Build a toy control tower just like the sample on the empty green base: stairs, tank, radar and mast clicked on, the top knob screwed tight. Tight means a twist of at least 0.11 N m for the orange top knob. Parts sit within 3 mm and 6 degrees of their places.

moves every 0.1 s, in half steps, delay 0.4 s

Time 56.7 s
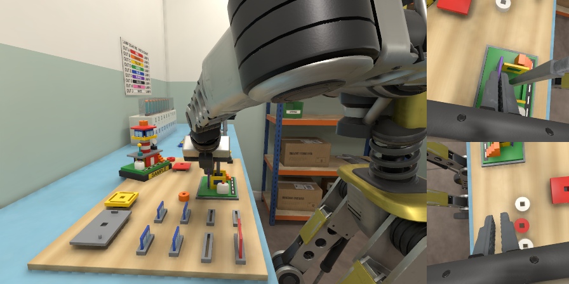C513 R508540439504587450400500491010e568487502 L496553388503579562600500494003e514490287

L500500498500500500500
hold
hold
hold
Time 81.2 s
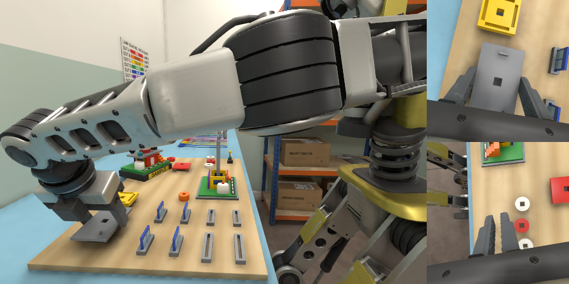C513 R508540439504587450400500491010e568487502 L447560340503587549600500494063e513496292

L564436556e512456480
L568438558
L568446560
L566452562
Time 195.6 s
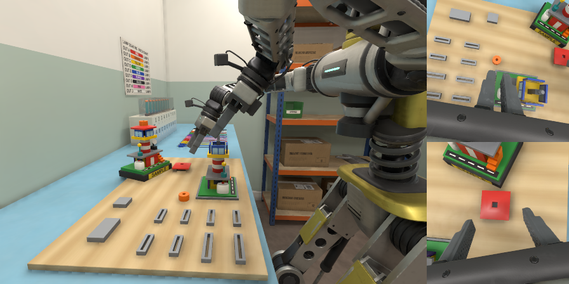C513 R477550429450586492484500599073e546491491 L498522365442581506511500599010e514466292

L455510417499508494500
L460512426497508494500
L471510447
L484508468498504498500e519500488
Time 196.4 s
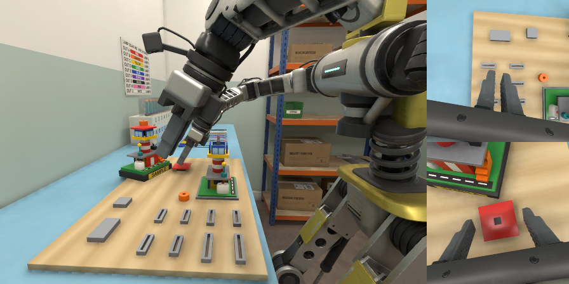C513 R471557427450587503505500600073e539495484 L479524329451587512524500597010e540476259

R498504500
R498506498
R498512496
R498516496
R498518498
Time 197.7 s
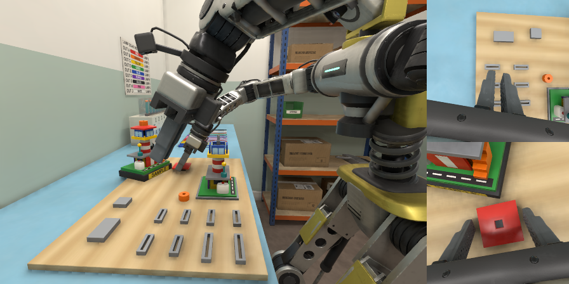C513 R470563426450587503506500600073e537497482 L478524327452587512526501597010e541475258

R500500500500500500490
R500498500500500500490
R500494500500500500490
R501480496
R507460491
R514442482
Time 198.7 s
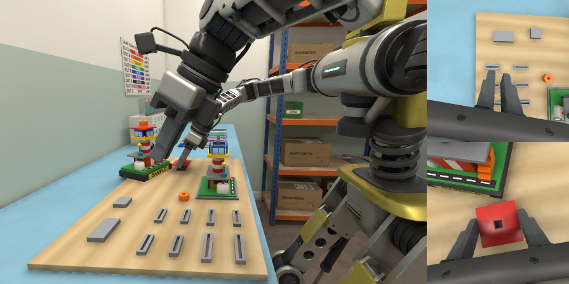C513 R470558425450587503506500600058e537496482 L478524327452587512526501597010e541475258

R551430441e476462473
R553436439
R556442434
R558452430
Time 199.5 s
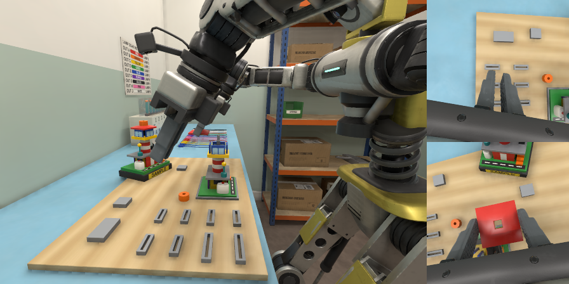C513 R489527403450587503506500600058e529481473 L478524327452587512526501597010e541475258

R512510484
R503510494
R502508498
R500506500
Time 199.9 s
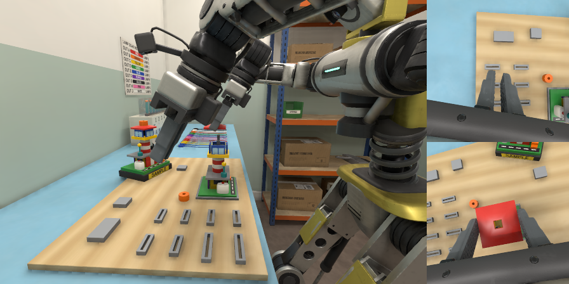C513 R500522389450587503506500600058e522477459 L478524327452587512526501597010e541475258

R500504500
R500504500
R500502500
hold
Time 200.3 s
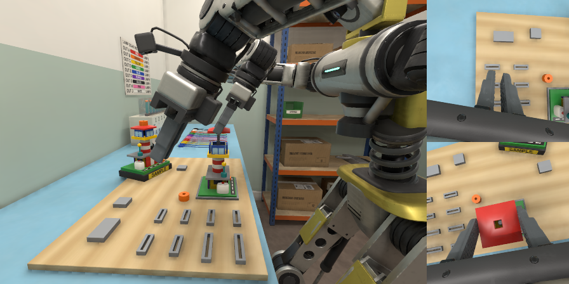C513 R502524387450587503506500600058e521478457 L478524327452587512526501597010e541475258

hold
R498498500
hold
R498502500
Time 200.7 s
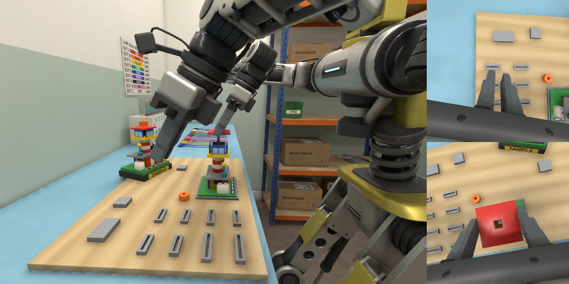C513 R502525387450587503506500600058e521479457 L478524327452587512526501597010e541475258

R498504500
R498504500
R498506500
R498508502
R498508502
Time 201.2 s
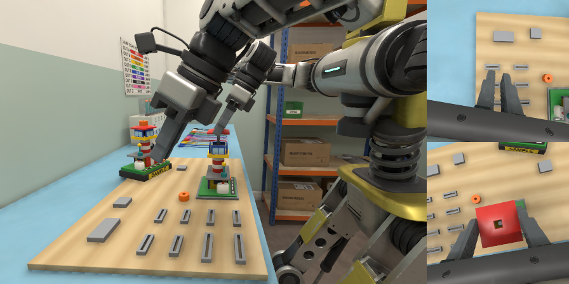C513 R501525387450587503506500600058e521479457 L478524327452587512526501597010e541475258

R500510502
R500512502
R500514500
R500514500
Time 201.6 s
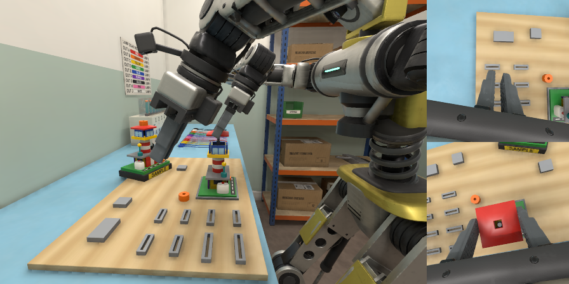C513 R501527387450587503506500600058e521480457 L478524327452587512526501597010e541475258

R500514500
R500514500
R500512500
R498516500
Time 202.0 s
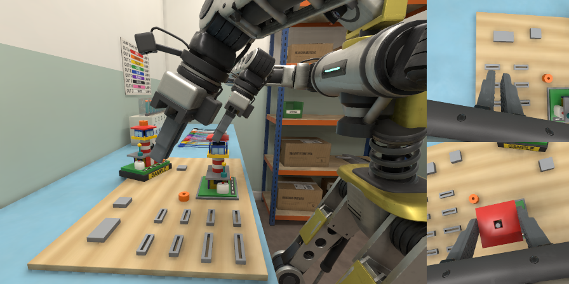C513 R501529387450587503506500600058e521481458 L478524327452587512526501597010e541475258

R498510500
R500504500
hold
hold
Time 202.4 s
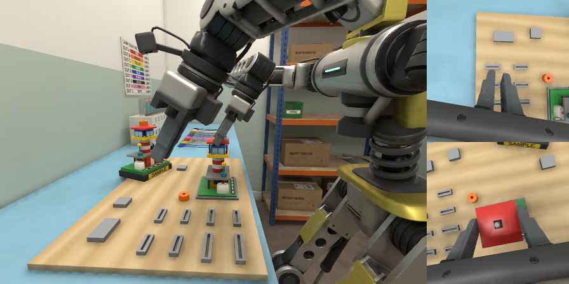C513 R501532387450587503506500600058e521482458 L478524327452587512526501597010e541475258

R498504500500500500514
R498504500500498500508
hold
hold
L501498506500498500500
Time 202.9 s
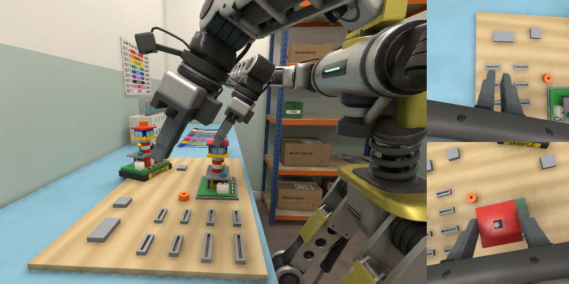C513 R501532387450587503506500600058e521483457 L478524327452587512526501597010e541475258

R502498500 L500498516499492496500
R502496500 L503500536499484490500
R502494500 L507504558498476484500
R504494499 L507514574497468480500
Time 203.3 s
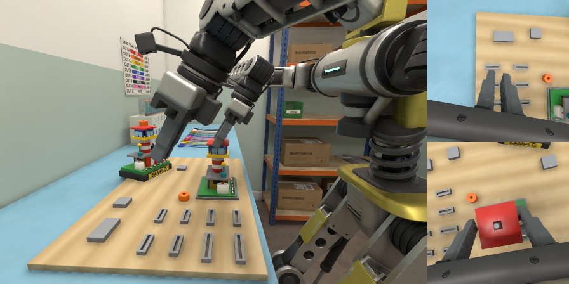C513 R501533387450587503505500600066e521483458 L478524327452587512525501597010e541475258

R504494499 L506528582499464478500
R504492499 L506542582501462476530
R504490499 L506554578501462476500
R501484508 L503560574503462475500e451518587
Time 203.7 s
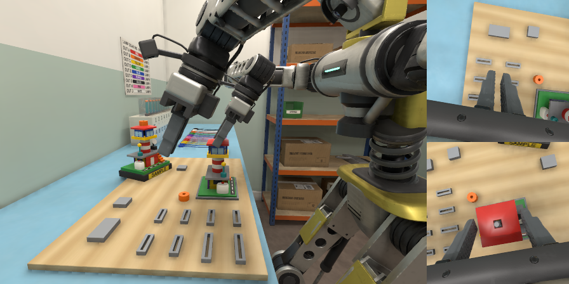C513 R501532387450587503505500600066e521483458 L479525337459591505511500599010e532472266

R497474521 L501564570507462477500
R491464539500496500500e522476546 L500568563509462479500
R484456561500494500500e537474570 L501574552509462479500
R478456577500494500500e551480586 L499572540508468483500
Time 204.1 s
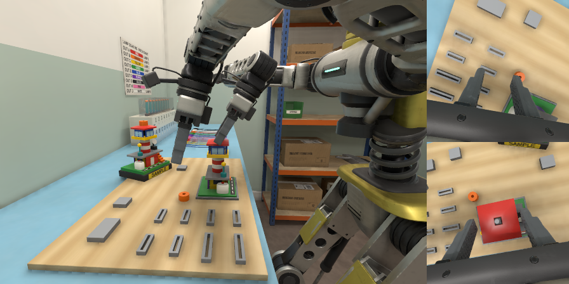C513 R502530387450587503505500600066e521482457 L480535355476597495482501598040e515473286

R475464590500494500500 L500562528508476487500
R472474596500494500500 L502544516507484493500
R470484597500494500500 L501524506504494498500
R472496596500494500500 L500510502
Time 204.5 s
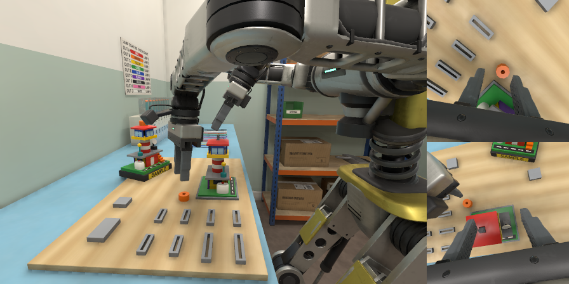C513 R499522398450586501502500600066e525478467 L480551368495600497454501589040e508481302

R472508598500492500500 L500502500500500500500
R475522592500492500500
R480532579 L500500500
R483534559502496500500
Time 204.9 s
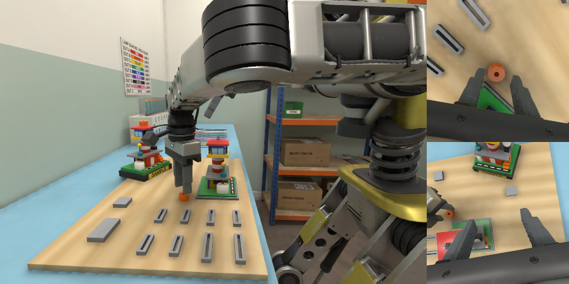C513 R493517419450586498497500600066e541478486 L480559371500600500446500584040e507488306

R488526536e526504513
R492516517
R497506506
hold
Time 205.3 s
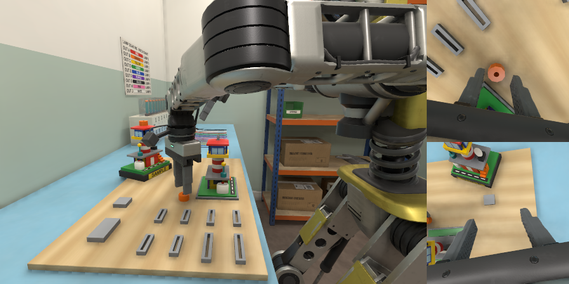C513 R488522438450587496493500600066e557483498 L480559371500600500446500584040e507488306

hold
hold
L500506500
L502512500
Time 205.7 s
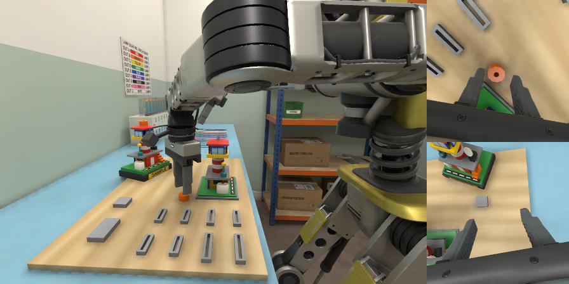C513 R487525442450587496491500600066e560484499 L480559371500600500446500584040e507488306

L502518500
L502522500
L502520500
L502514500
hold
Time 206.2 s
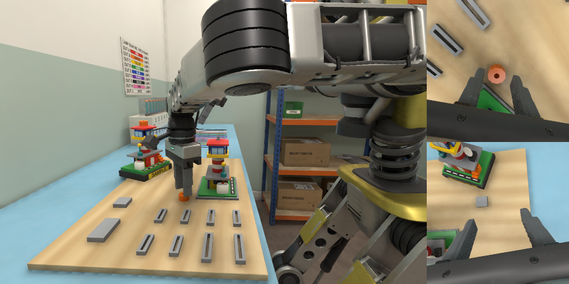C513 R487525442450587496491500600066e560484499 L481561371500600500446500584040e507489306

L500502500
L500500500500500500460
hold
hold
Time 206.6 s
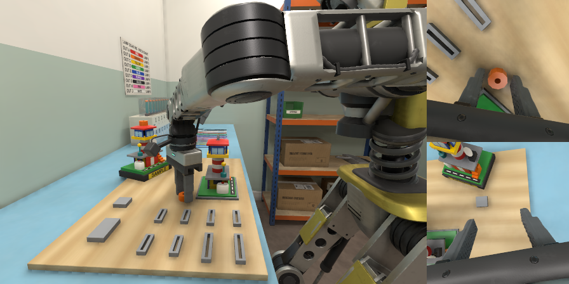C513 R487525442450587496491500600066e560484499 L481565371500600500446500584040e508491306

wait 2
L500496500
L500488500
L502472502500496500500
L506456503500490500500
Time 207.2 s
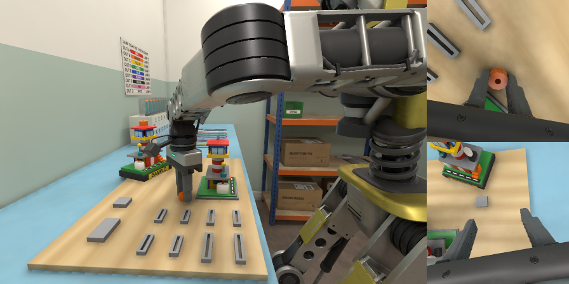C513 R487525442450587496491500600066e560484499 L481565371500600500446500584026e508491306

L507432505500482500500
L507414505500476498500
L511404509500474498500
L516402512500474500500
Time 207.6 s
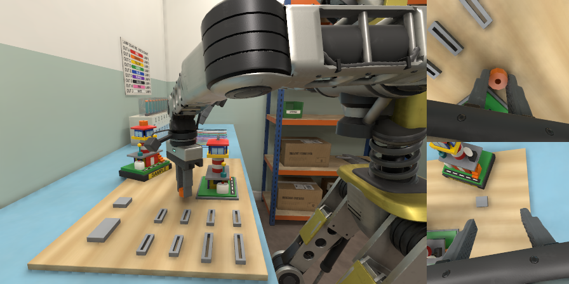C513 R487525442450587496491500600066e560484499 L481560371500600500444500583026e508489306

L523402519500472500500
L532404526500472498500
L539416533498472498500e505446526
L547434536498472500500
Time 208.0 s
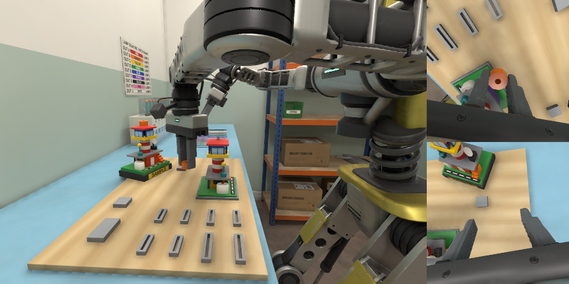C513 R487525442450587496491500600066e560484499 L483541373500600500430500571026e508481305

L553464540500474500500
L554492542500476500500
L541512535500480500500
L527524525502486500500
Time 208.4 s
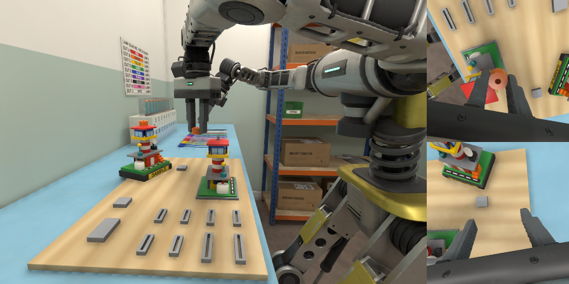C513 R487525442450587496491500600066e560484499 L491521379500600500416500554026e509469308

L516522512502492498500
L506514503
L502510500
L500508500
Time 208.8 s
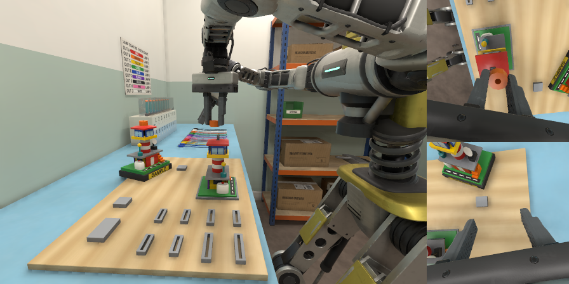C513 R487525442450587496491500600066e560484499 L501520387500600499408500540026e509465315

L500504500
L500502498
hold
hold
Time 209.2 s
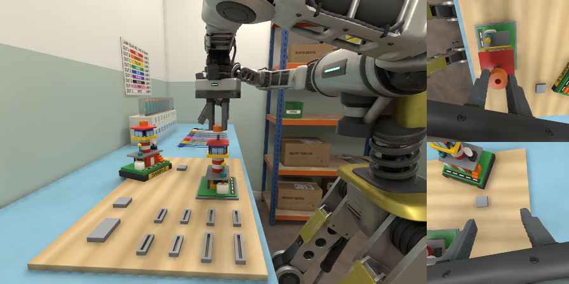C513 R487525442450587496491500600066e560484499 L503523388501600500407500538026e509466316

hold
L500502502
hold
L500504500
L502506500
L502508500
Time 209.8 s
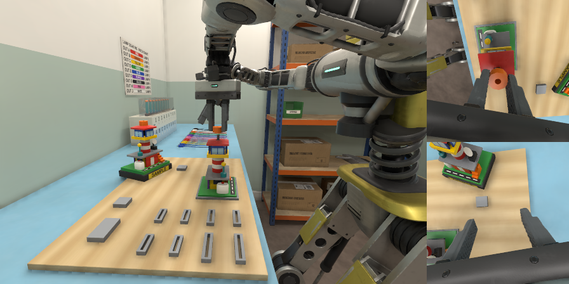C513 R487525442450587496491500600066e560484499 L503524387501600500407500538026e509467316

L500506500
L500506500
L500506500
L500508500
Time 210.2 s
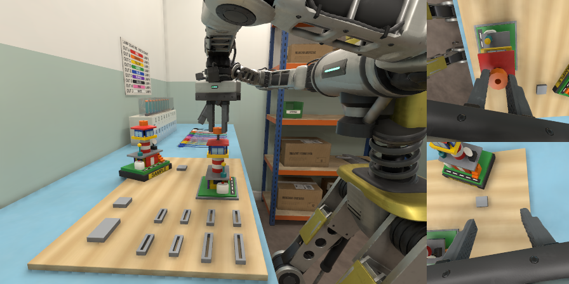C513 R487525442450587496491500600066e560484499 L503525388501600500407501538026e508467316

L502512500
L502510500
L502506500
L502504500
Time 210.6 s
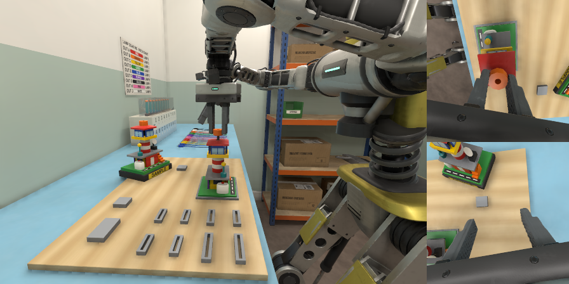C513 R487525442450587496491500600066e560484499 L503526388500600500407500538026e508468316

L500504502500500500500
hold
hold
L500504500500528500504
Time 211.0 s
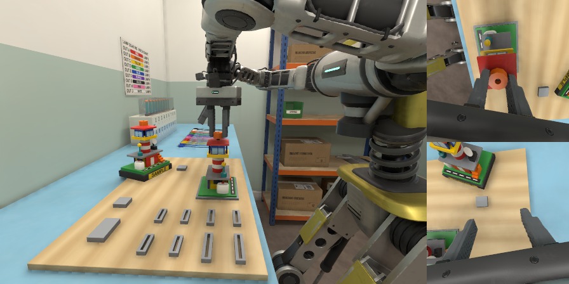C513 R487525442450587496491500600066e560484499 L503528387500600500407500538026e508469316

L500504500500558500500
L498504500500582500500
L498506500500596500500
L500506502500602500500
L500506502500604500500
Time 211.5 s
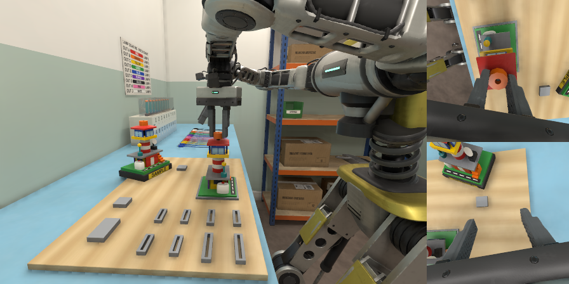C513 R487525442450587496491500600066e560484499 L503528387500600500411500545026e508469316

L500506502500604500500
L500506502500604500500
L500504502500604500500
L500504500500604500500
